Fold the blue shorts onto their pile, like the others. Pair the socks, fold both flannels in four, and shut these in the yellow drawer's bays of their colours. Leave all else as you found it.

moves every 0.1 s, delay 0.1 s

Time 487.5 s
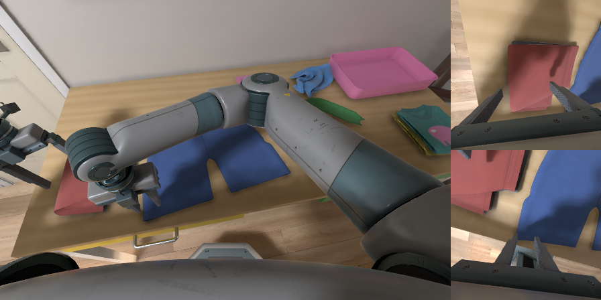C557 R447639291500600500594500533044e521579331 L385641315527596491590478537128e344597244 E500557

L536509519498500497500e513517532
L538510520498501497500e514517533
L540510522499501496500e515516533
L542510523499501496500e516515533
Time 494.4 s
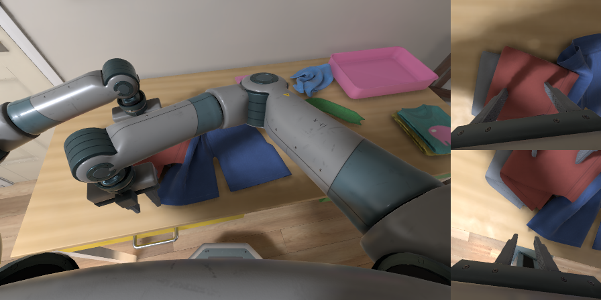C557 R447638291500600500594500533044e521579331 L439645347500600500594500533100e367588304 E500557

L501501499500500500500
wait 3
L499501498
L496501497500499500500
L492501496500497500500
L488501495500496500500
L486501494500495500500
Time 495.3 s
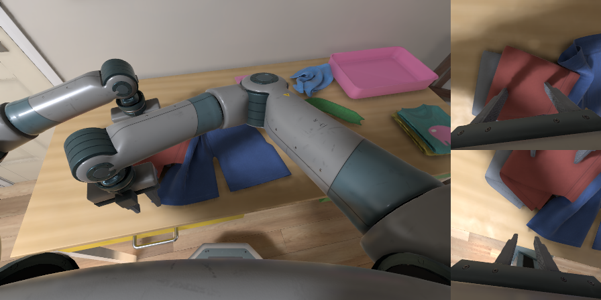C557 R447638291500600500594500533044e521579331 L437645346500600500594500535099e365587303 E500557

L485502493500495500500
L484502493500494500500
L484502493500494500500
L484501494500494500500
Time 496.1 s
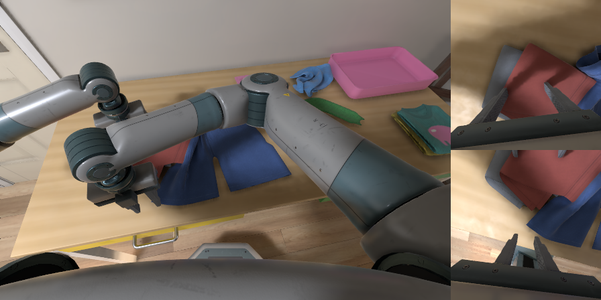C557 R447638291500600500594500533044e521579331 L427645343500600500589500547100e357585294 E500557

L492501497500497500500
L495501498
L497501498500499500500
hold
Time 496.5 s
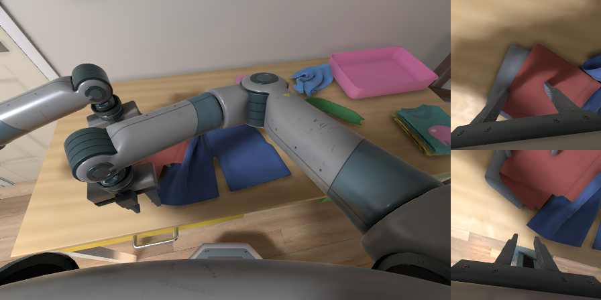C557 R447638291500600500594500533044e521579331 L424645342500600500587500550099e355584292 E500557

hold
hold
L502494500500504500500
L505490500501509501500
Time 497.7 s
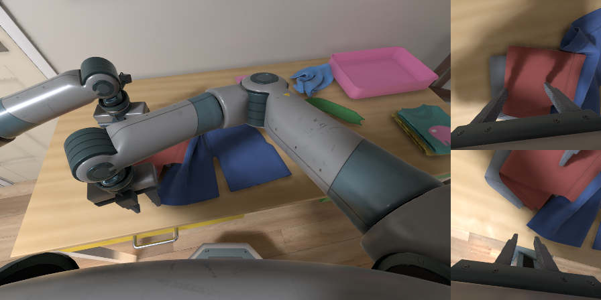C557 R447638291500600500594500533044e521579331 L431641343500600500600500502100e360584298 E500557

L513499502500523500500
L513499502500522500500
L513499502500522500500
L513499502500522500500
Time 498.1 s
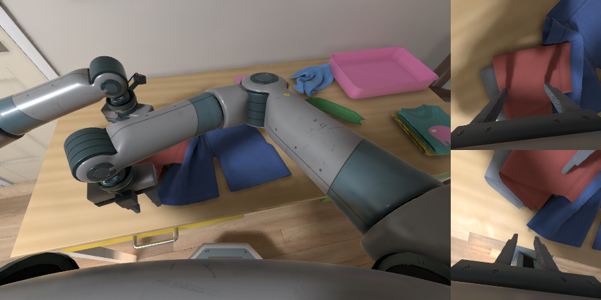C557 R447638291500600500594500533044e521579331 L435642344499600500597500474100e363584302 E500557

L513499502500523500500
L513499502500522500500
L513499501500522500500
L514499501500522500500
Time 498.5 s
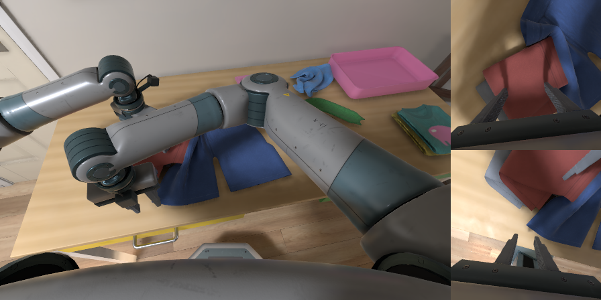C557 R447638291500600500594500533044e521579331 L440642345500600500584500446100e366584305 E500557

L514499502501523500500
L515500502501523500500
L515500502500522500500
L515500502500522500500e510497511
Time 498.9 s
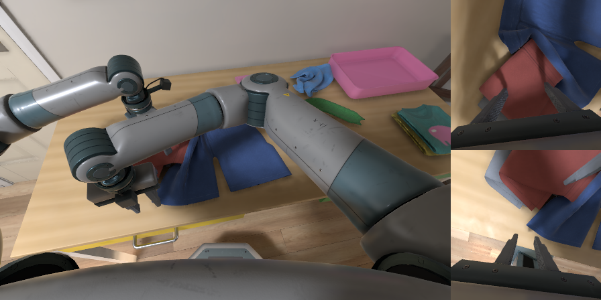C557 R447638291500600500594500533044e521579331 L445642346500600500568501427100e369584309 E500557

L515499502500522500500
L516499501500523500500
L515500500500523500500
L515500500500522500500
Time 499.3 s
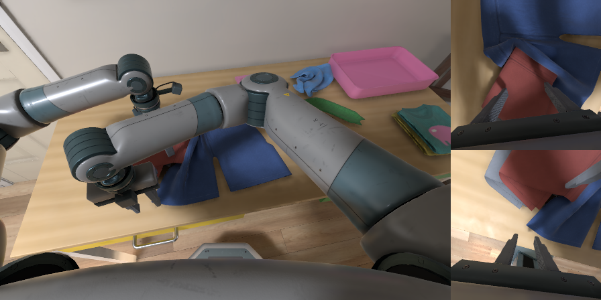C557 R447638291500600500594500533044e521579331 L450642346500600500542500409100e373583312 E500557

L517500501500522500500
L518500502500522500500
L519500502500522500500
L520500501500522500500
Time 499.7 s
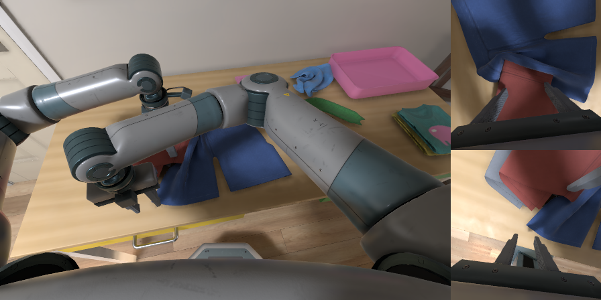C557 R447638291500600500594500533044e521579331 L456642347500600500519500402100e378583316 E500557

L520500500501523500500
L521501500501522500500
L522501500501520500500
L524500499500517500500
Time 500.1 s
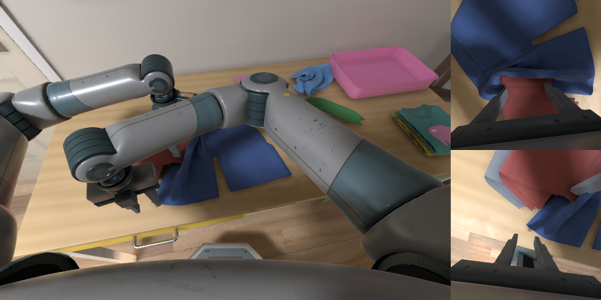C557 R447638291500600500594500533044e521579331 L463643347500600501492501400100e383583320 E500557

L524500497500511500500
L524500494
L521500494
L516500495
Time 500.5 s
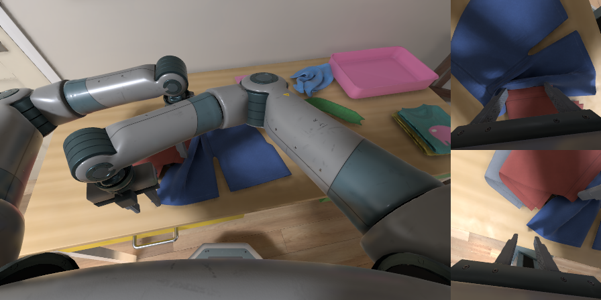C557 R447638291500600500594500533044e521579331 L471643346500600500482500402100e390584324 E500557

hold
L504499498
hold
hold
L501500499
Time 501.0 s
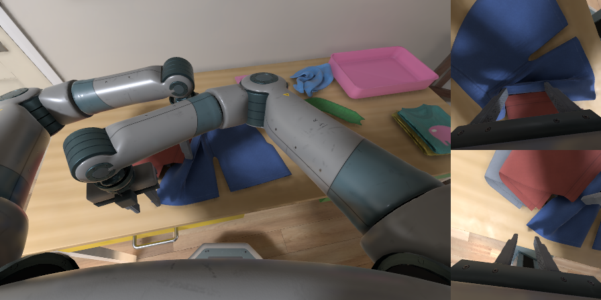C557 R447638291500600500594500533044e521579331 L473643346500600501482500402100e392585325 E500557

L501501499
L501503499
L501504500
L502505500
L502505499500501500500
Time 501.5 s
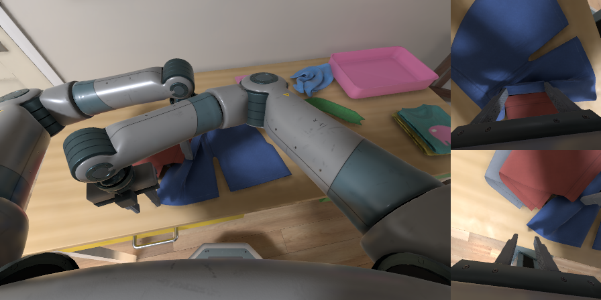C557 R447638291500600500594500533044e521579331 L473645346500600500482500402100e392585325 E500557

L501504499
L501503499
hold
hold
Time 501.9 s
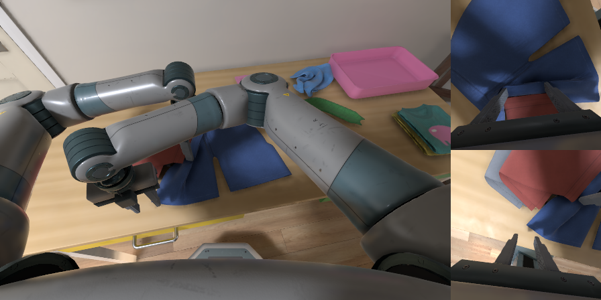C557 R447638291500600500594500533044e521579331 L473646346500600500481500402100e392586324 E500557

hold
L498500498
L495501498499499500500
L491500498499498500500
L488500499500496500500
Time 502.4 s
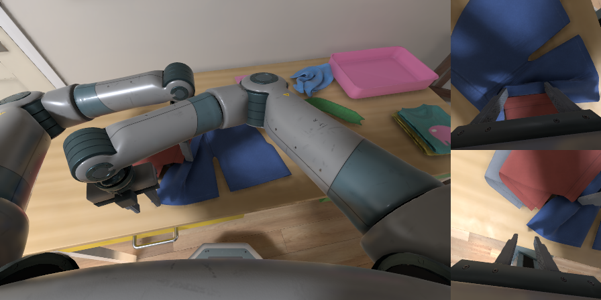C557 R447638291500600500594500533044e520579331 L472647345500600500482500402100e390586323 E500557

L486499499500495500500
L486500499500495500500
L485499499500495500500
L485499499500495501500
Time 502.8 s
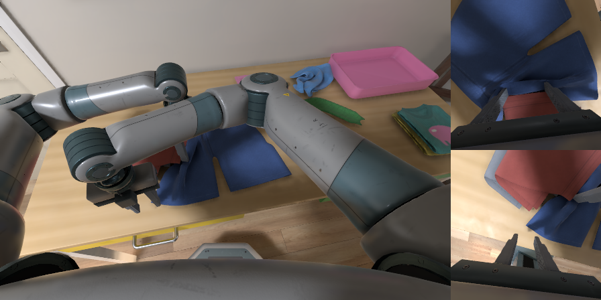C557 R447638291500600500594500533044e521579331 L467647345500600500487500401100e386586321 E500557

L485499500500494501500
L485499500500494501500
L486499501500495500500
L486499501500495500500
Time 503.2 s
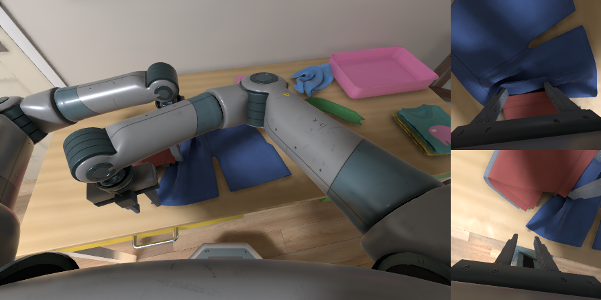C557 R447638291500600500594500533044e521579331 L462647346500600500494500400100e381586318 E500557

L486499501500495500500
L488499500500495500500
L491499500
L494499500500498500500
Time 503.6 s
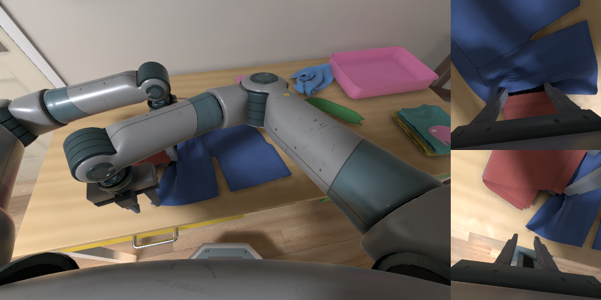C557 R447638291500600500594500533044e521579331 L457647346500600500500500400100e378585316 E500557

L497499500
hold
hold
hold
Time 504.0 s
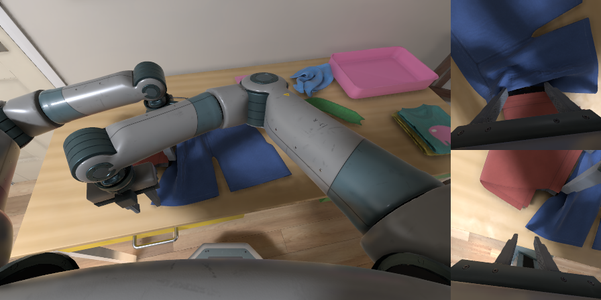C557 R447638291500600500594500533044e521579331 L455647346501600500501500400100e377585315 E500557

hold
L502500499
L503501499501500501500
L505502499
L505502499
L504503499
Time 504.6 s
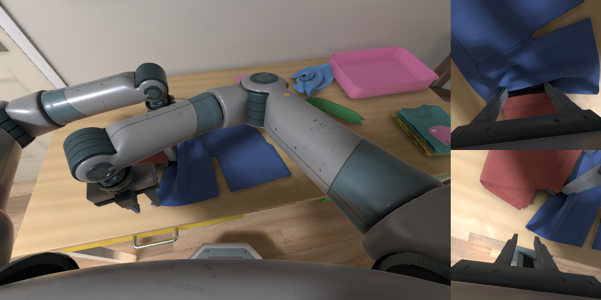C557 R447638291500600500594500533044e521579331 L457648346500600500501500400100e378586316 E500557

L502504499
L501504499
L501503500
hold
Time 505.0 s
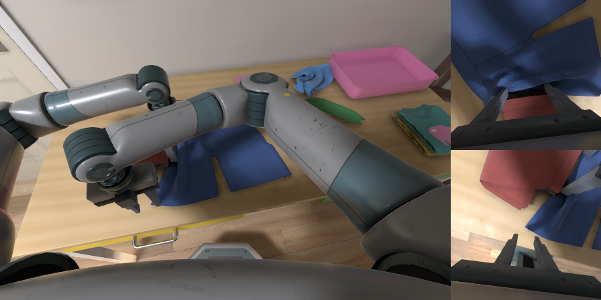C557 R447638291500600500594500533044e521579331 L457649347500600501501501400099e379586316 E500557

hold
L501499499
hold
hold
hold
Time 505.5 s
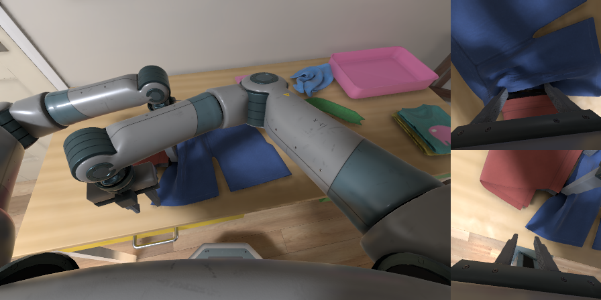C557 R447638291500600500594500533044e521579331 L457649347500600501501501400100e379586316 E500557

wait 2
L498499498500499500500
L495499497
L491499496500498500500
L489499495
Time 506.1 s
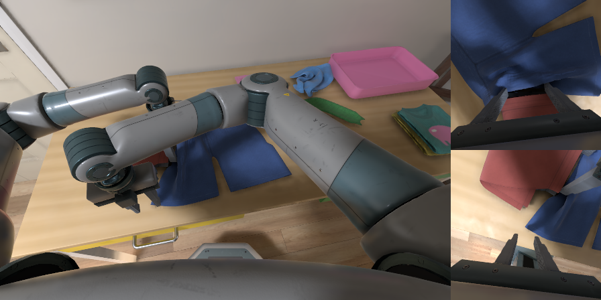C557 R447638291500600500594500533044e521579331 L455649346500600501502501400100e377586314 E500557

L487499494500498501500
L487500493499498501500
L486499494499497500500
L486499493
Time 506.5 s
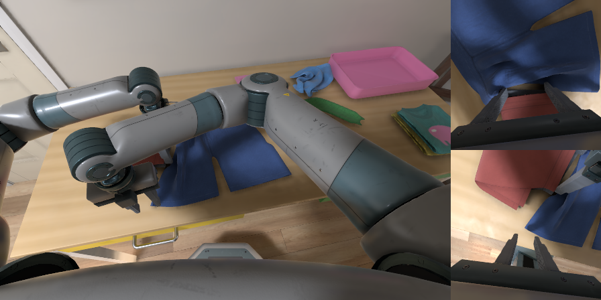C557 R447638291500600500594500533044e521579331 L451649344500600500505500400100e373586312 E500557

L485500493500498500500
L486500493500498501500
L486500493500498501500
L486501493500498501500
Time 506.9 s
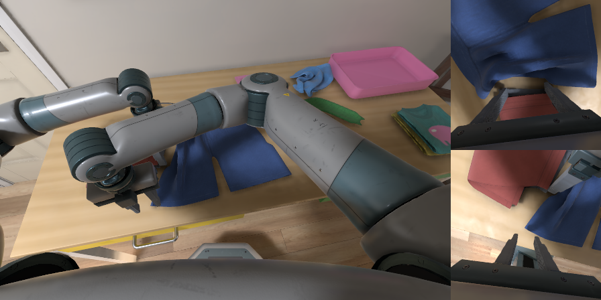C557 R447638291500600500594500533044e521579331 L446648342500600500508500400100e369585308 E500557

L487501494
L488501495500498501500
L491501496
L493501497
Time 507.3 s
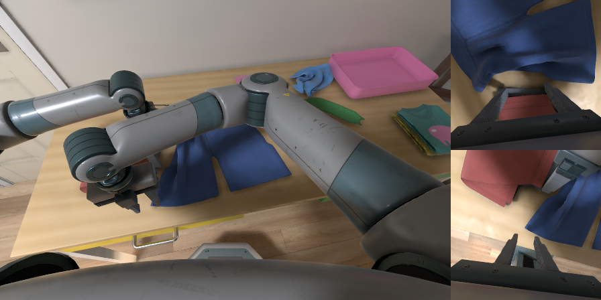C557 R447638291500600500594500533044e521579331 L442648341500600501510501401100e365584305 E500557

L496501498499499500500
hold
L499501498
hold
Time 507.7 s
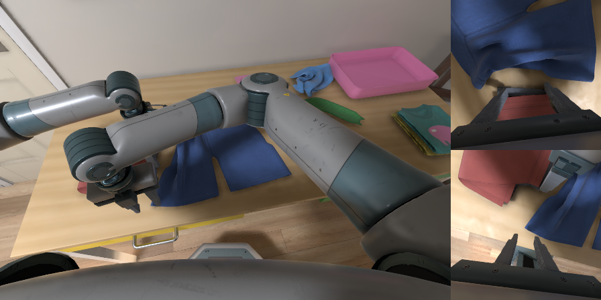C557 R447638291500600500594500533044e521579331 L441648341500600501510501401100e365584304 E500557

hold
L497501498
L494501497
L490501497499498501500
L487501497
L485502496499498501500
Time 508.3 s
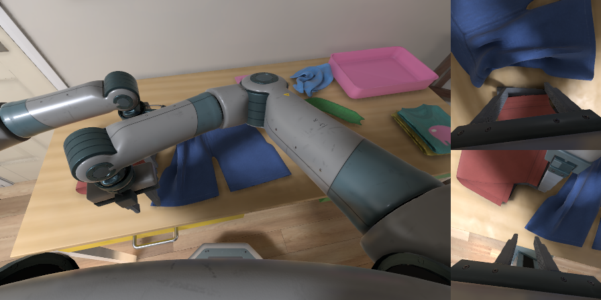C557 R447638291500600500594500533044e521579331 L439648340500600500511500401100e363583302 E500557

L484502496500498500500
L483502496500498501500
L483503496499498501500
L484503497499498501500
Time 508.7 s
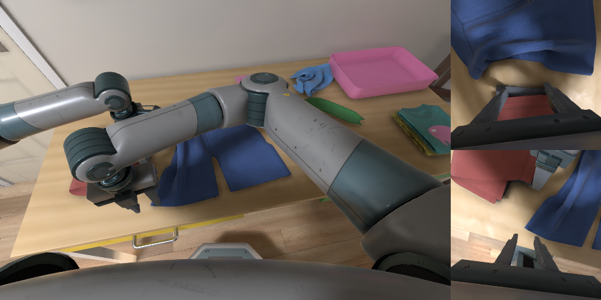C557 R447638291500600500594500533044e521579331 L434648339500600501514501401100e359582298 E500557

L484503496499497501500
L484504496
L484504496499498501500
L484504497499498500500
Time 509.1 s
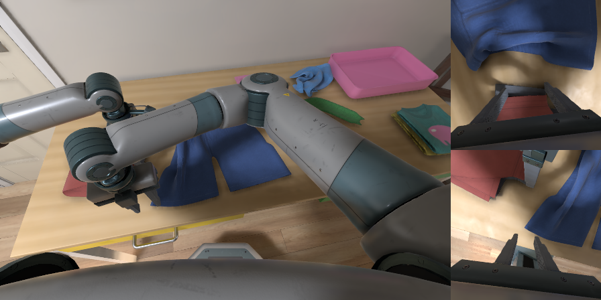C557 R447638291500600500594500533044e520579331 L428648338500600500516500401100e355581295 E500557

L485504497499498501500
L487504497
L490504498
L493504498499499501500
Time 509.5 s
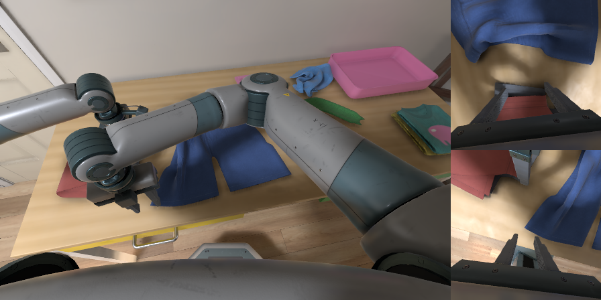C557 R446638291500600500594500533044e520579331 L425648338500600500518500402100e353580292 E500557

hold
hold
hold
L502499499499498500500
L505493500499495500500
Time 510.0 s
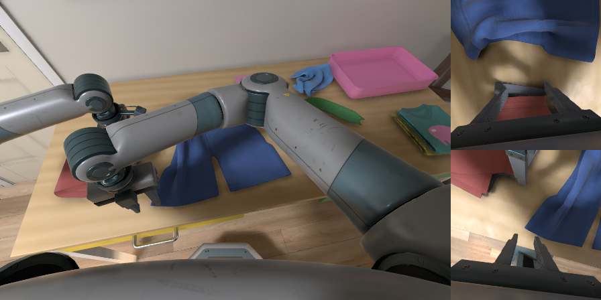C557 R447638291500600500594500533044e521579331 L424648338500600500519500402100e353579292 E500557

L506483506499489500500
L505475513499483500504
L502479517499479501500
L498489518500478501500
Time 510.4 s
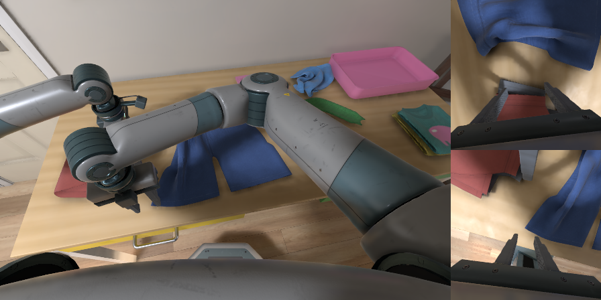C557 R447638291500600500594500533044e521579331 L425642342500600499535499407104e356578295 E500557

L492497518500478501500
L488499518501478500500
L483499518501478500500
L480498519501478500500
